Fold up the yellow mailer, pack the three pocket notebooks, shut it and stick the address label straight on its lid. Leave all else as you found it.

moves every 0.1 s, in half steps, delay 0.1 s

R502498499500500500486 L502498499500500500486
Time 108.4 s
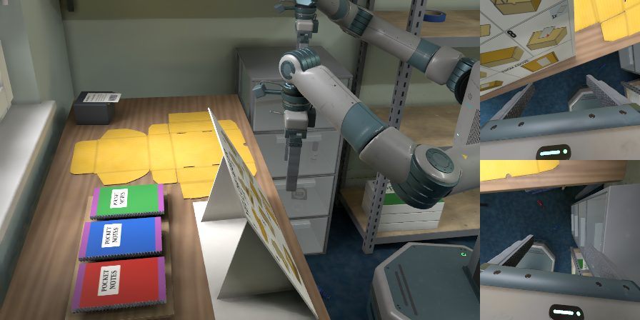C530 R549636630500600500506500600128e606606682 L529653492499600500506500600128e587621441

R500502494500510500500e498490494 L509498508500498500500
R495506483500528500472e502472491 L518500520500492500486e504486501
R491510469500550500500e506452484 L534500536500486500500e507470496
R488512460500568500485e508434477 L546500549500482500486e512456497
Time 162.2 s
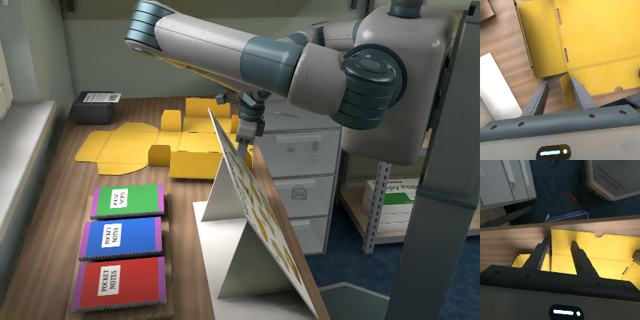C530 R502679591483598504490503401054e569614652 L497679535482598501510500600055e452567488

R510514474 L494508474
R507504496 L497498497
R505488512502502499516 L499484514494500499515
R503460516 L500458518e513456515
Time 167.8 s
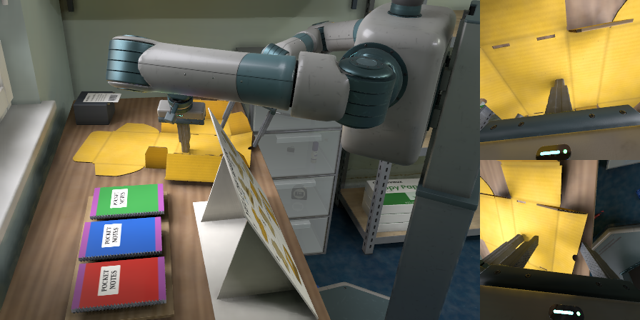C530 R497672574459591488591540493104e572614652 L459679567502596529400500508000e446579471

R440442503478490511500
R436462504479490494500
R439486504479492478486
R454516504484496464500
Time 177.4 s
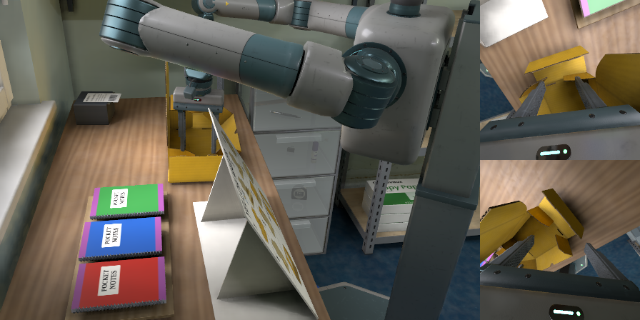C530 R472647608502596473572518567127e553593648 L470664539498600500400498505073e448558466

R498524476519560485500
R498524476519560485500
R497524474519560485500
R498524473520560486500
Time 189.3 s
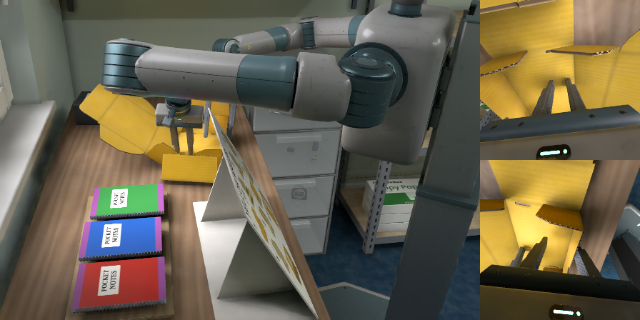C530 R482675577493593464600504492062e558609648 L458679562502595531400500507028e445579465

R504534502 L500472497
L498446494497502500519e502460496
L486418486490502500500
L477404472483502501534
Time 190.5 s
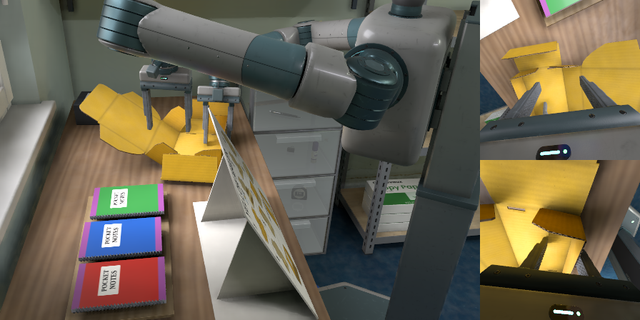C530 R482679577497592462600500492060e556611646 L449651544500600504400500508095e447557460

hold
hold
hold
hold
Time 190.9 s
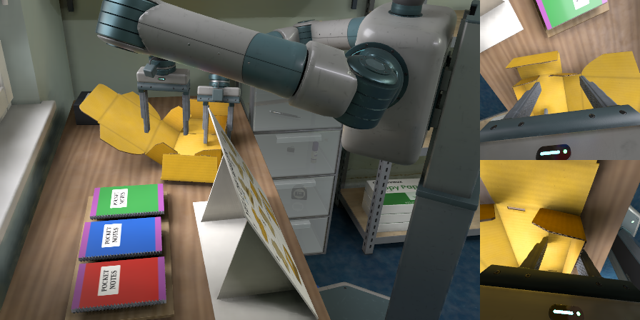C530 R482679577497592462600500492060e556611646 L449651540500600500400500508095e447555459

hold
hold
L497502500
hold
hold
L497500500
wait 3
L500520500
L500538500500498500500
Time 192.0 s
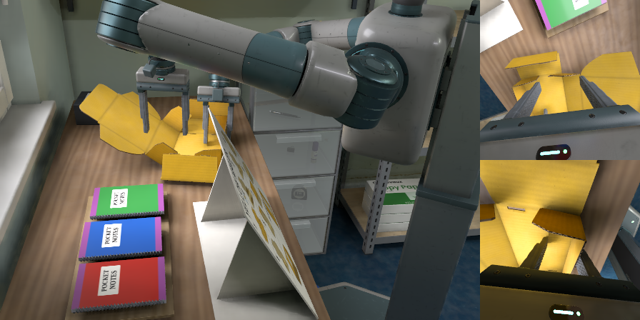C530 R482679577497592462600500492060e556611646 L448651540500600500400500508095e447555459

L500556500
L501562502500496500497
L507552502
L516538500500498500490
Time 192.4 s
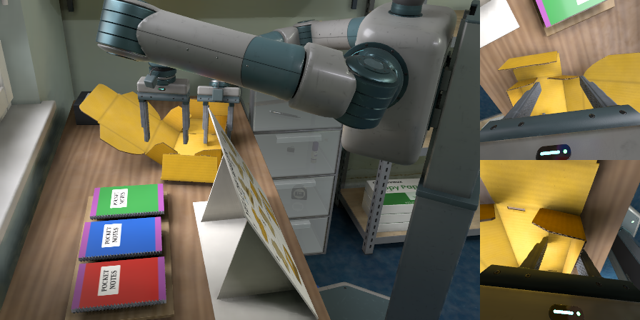C530 R482679577497592462600500492060e556611646 L448659540500600500400500507092e447559461

L527518498500500500496
L534502498500500500496
L544494500
L551496499499500498496
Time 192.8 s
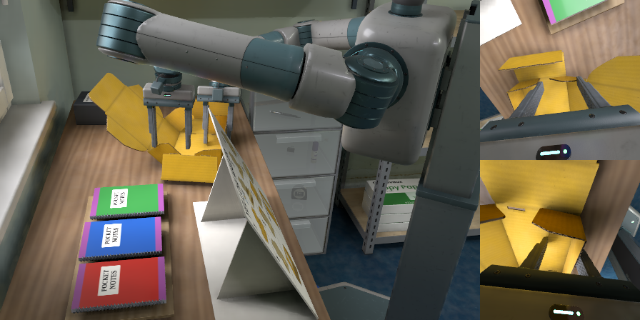C530 R482679577497592462600500492060e556611646 L452661540499600500400499506082e446561462

L554500502
L552506501499500498496
L551512502e503496516
L545516502e502500519
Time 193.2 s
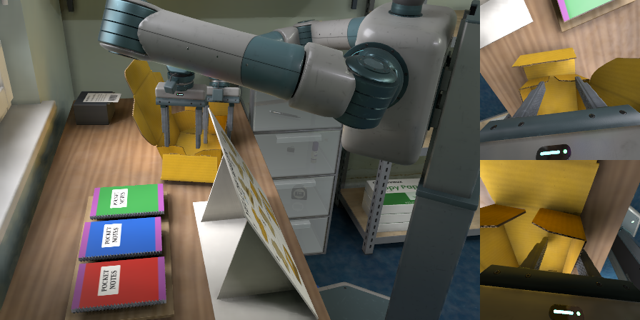C530 R482679577497592462600500492060e556611646 L460661540499600499400499506074e447560463

L538522502e501506517
L533524502e500512516
L521522501e498514507
L513518500500500497503e498512504
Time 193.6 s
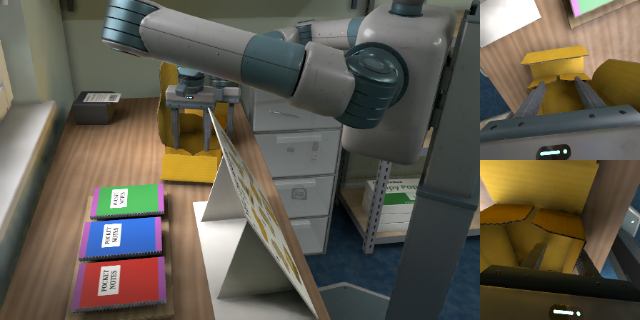C530 R482679577497592462600500492060e556611646 L466663540499600499400499506072e447559466

hold
hold
hold
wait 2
R501522502502500493505 L507518505
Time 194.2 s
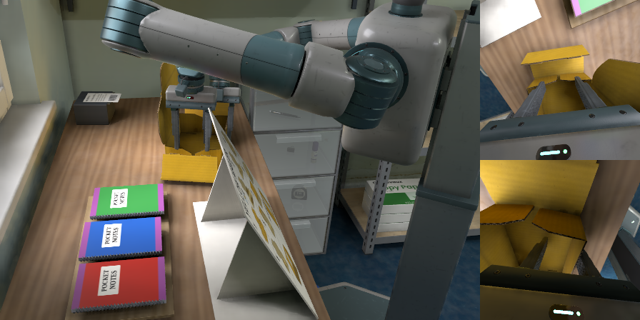C530 R482679577497592462600500492060e556611646 L466663540499600500400499506073e447559466

R501514504502500493516 L504518507
R505504506503500497500 L502518509
R509490508503500500503
R511464517501500502500
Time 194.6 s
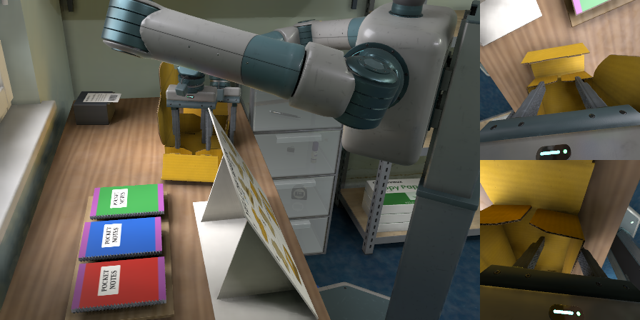C530 R483678577497593462600500493076e556611646 L466663541500600499400500506074e447560467

R513432525
R511398538
R507378546500498500503
R501376551498490504500e515434521
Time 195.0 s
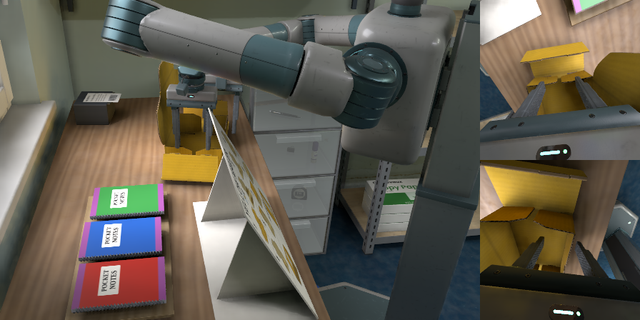C530 R484666583496593463600501493080e560604650 L466663542499600499400500506074e448559467

R495384553498478510505e515440519
R491410552496462517500e514458514
R487434547493450524504
R483456542493444526500
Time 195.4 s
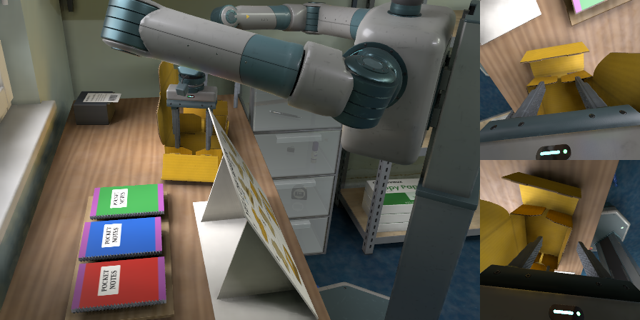C530 R484651590496592461600507505089e562597653 L466663542499600499400499506074e448559467

R481466539493440529505
R479470538493440529500
R478472536491440530505
R477476535493440532500
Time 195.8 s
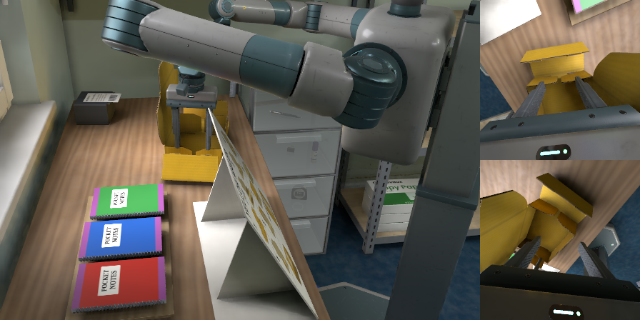C530 R481645597495589456591523535099e564596653 L466663542499600499400499506074e448559467

R475482533494440534505
R477488532495442535500
R477496532495444538506
R477500529493444539500
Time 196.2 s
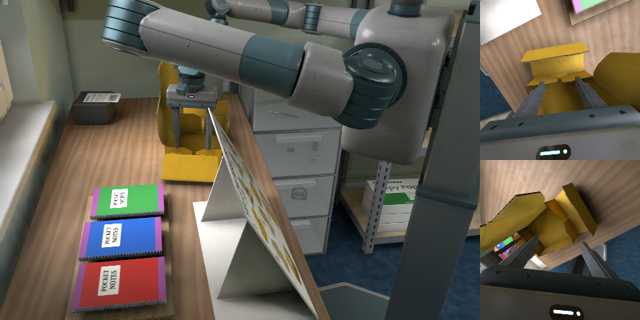C530 R477643602494587451569539560110e563598653 L466663542499600499400499506074e448559467

R477504529495444541505
R477506529495444541500
R477508529495446541503
R480506527495454535500
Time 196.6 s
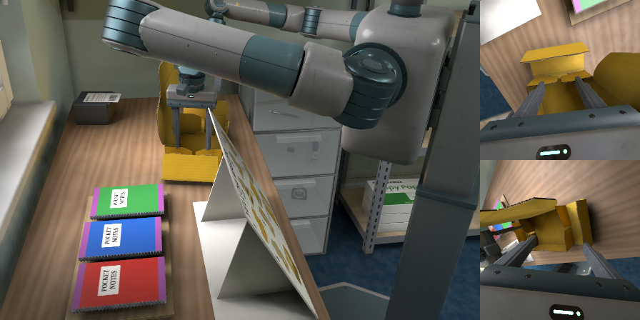C530 R474643607491583445538553575118e563601652 L466663542499600499400499506074e448559467

R484504521496462529500
R490502513498476520500
hold
hold
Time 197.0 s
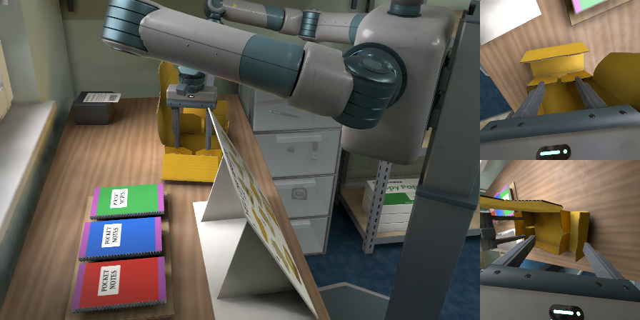C530 R471644611490581442514559579118e562603651 L466663542499600499400499506074e448559467

hold
hold
hold
R496538495502500499503e493508495 L499518493
R492576491504498499505
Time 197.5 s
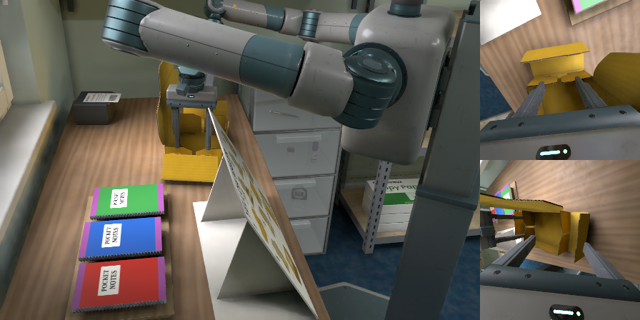C530 R471645611490581442513559580121e562604651 L466663542499600499400499506074e448559467

R491608486506498498500 L498518491
R492618481
R493608467504498499500
R495590453503498500497
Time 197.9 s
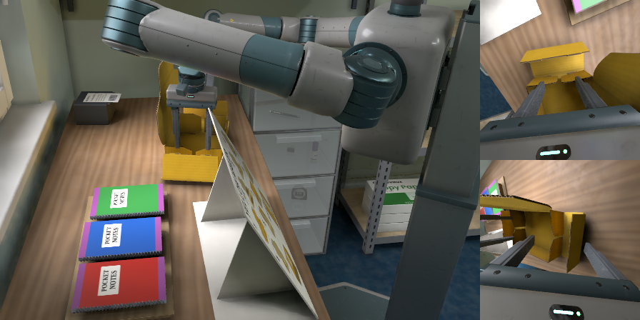C530 R470660609491582443512557581123e561608650 L466663542499600500400499506074e447559467

R496542457496498501507
R497496468488500502500
R498460476484502506500
R497446468482504507495
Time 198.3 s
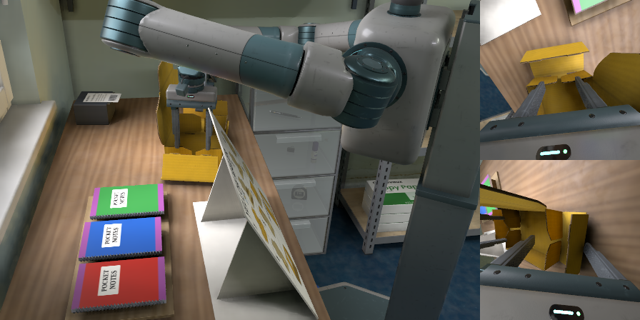C530 R469666604491581442512559580121e560614647 L466663542499600500400499506074e447559467

R497446458482504510500
R498450460482506510496
R497456458480508511500
R498464457480510511492
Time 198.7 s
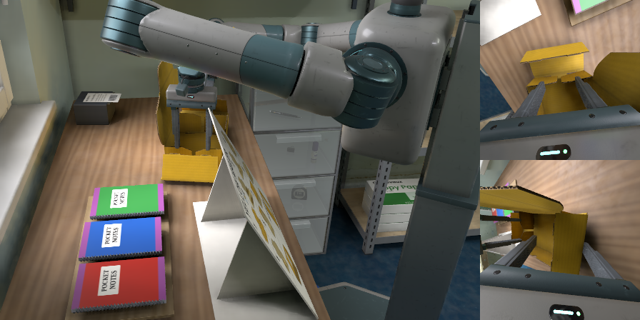C530 R469658599486575435510566574113e562614649 L466663541499600500400499506074e447559466

R500476459483510511500
R501488460485508510487
R500500469488508510500
R501506479490508510500
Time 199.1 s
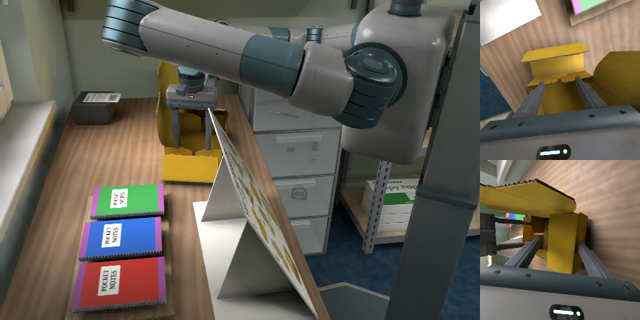C530 R469655593478568430510573568093e567616649 L466663541499600500400499506074e447559466

R500508487
hold
R499502496498502501500
R499500496
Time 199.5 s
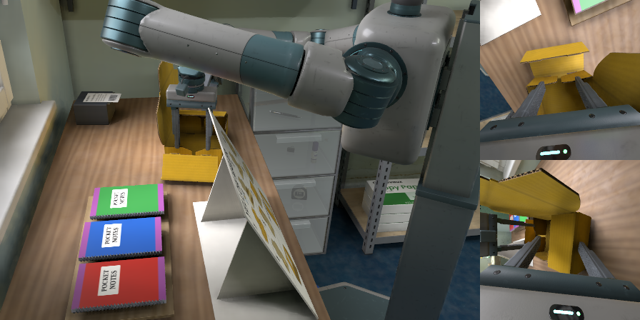C530 R469656591474565429509575565093e570619650 L466663542499600500400499506074e447559467

hold
hold
R502510506503502503465
R503522513511504507460
R503532513526506510500
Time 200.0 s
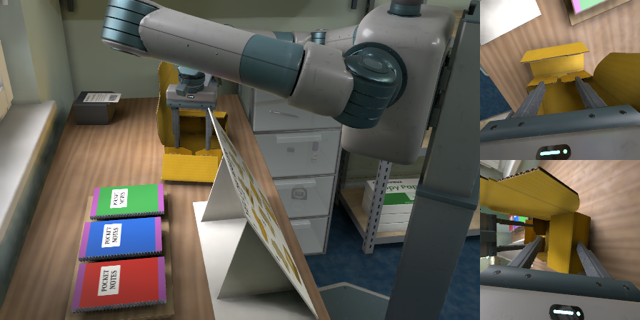C530 R469657592473566430509575566071e571620650 L466663541499600500400499506074e447559467

R503536503540508511492
R502538499554508515500
R502538496564508518493
R502538499572506524500
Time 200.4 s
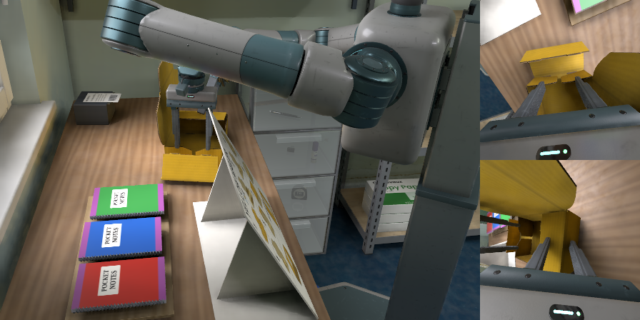C530 R470663594465577447508559581042e574618652 L466663542499600500400499506074e447559467

R500542500574506527494
R500542503572506537500
R498544501566508542506
R503544497560506541500
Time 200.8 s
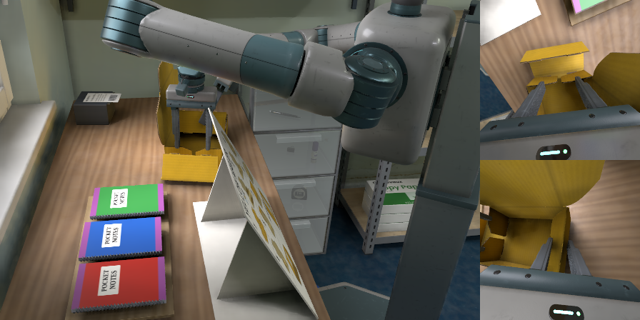C530 R470670594452586481505524597036e573616652 L466663542499600500400499506074e447559466

R506540495553504536488
R507528499539502525500
R504518507523502515461
R503514516
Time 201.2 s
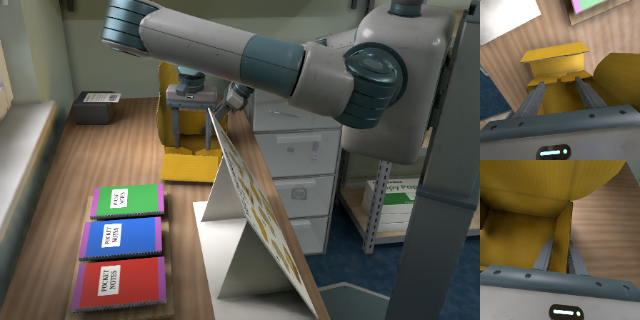C530 R470675594436577505505498600027e574624649 L466663542499600500400499506074e447559466

R500512510
R499508508
R499506506
hold
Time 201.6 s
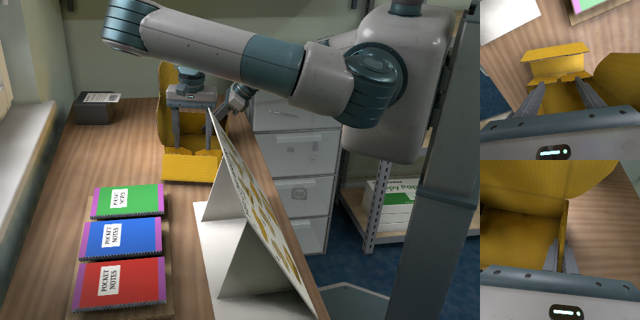C530 R471676596435576505505498600009e577625650 L466663541499600500400499506074e447559467

R498504504
L501518494
hold
hold
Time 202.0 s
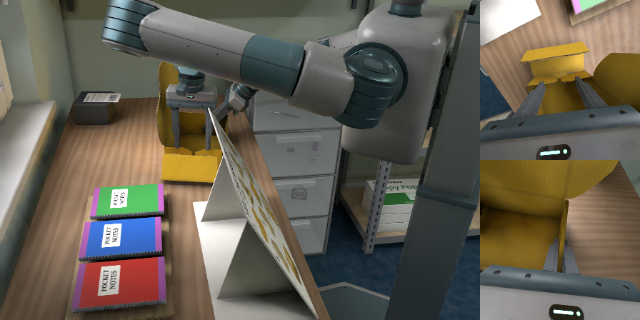C530 R471676596435576505505498600009e577625650 L466663541499600500400499506074e447559467

hold
hold
L499488496
L498460501499504498486
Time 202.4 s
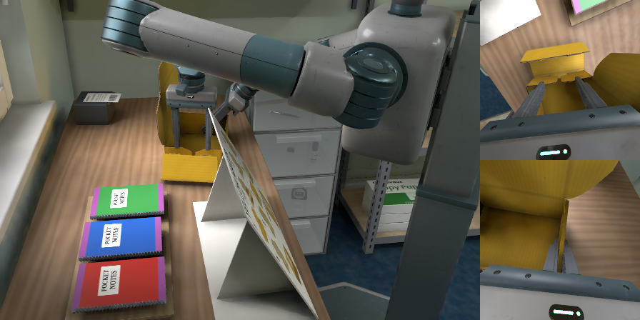C530 R471676596435576505505498600009e577625650 L466663541499600500400499506074e447559467

L495440525499516498500
L489430553500530500468
L489444574500540500500
L486460587500548500484
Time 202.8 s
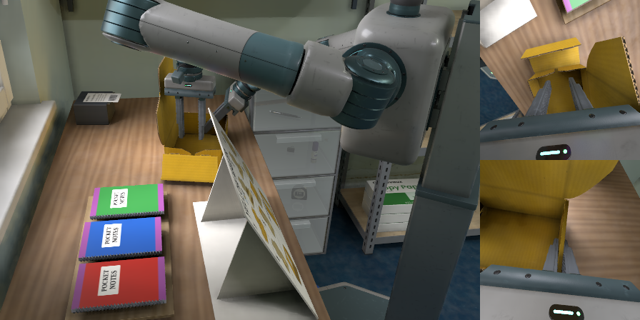C530 R471676596435576504504498600009e577624650 L465655546500600499401500516044e448556468

L484472591500550500500e517508577
L484478594503550500488e518514578
L486484602507550502500e520518577
L489492613513548503493
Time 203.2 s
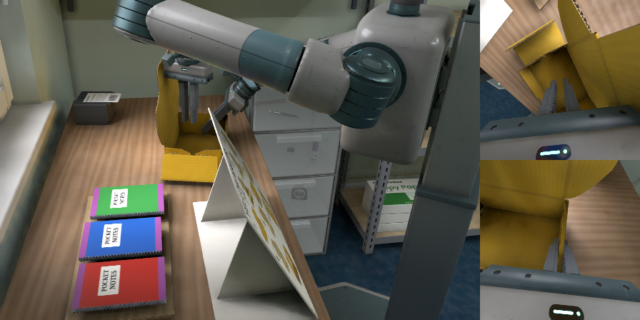C530 R471676596435576504505498600009e577624650 L463651560500600499409500541016e451556479

L494502624518546503500
L498510633524544504492
L499516638528542503500
L501524634529540504500
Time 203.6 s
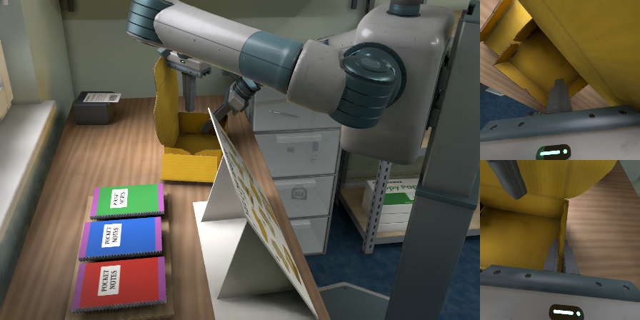C530 R471676596435576505505498600009e577624650 L462651580500600508422495562000e454561490

L500540601524530504500
L502552563515518503500
L502546527
hold
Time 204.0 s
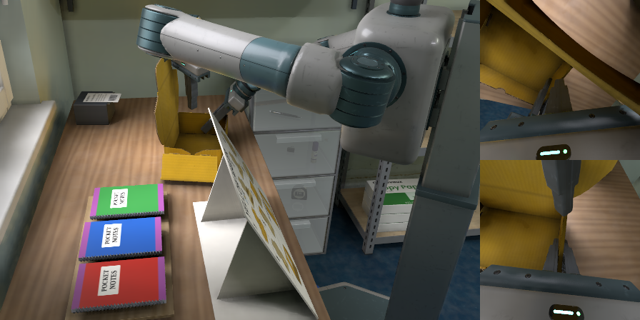C530 R471676596435576505505498600009e577625650 L462657596501598519433487573000e457570499

hold
hold
L500506497
hold
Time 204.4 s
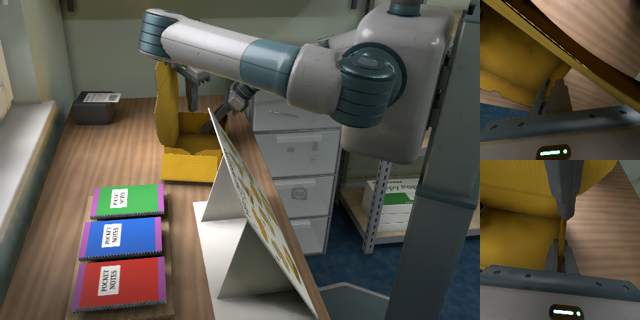C530 R471676596435576505505498600009e577625650 L462659597500598520433485573000e457572500

L502506496
L499514496500500497500
R501504502505500496500 L498526494
L496534493
R501504502505500496506 L498538491499498496500
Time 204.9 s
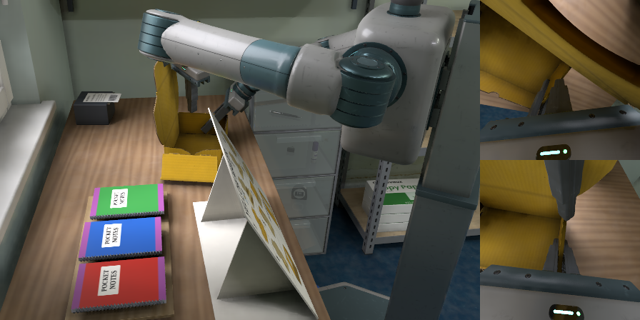C530 R471676596435576505505498600009e577625650 L462660597500598521434484573000e457573500

L496540493
L496546493
L496552493
L498552494
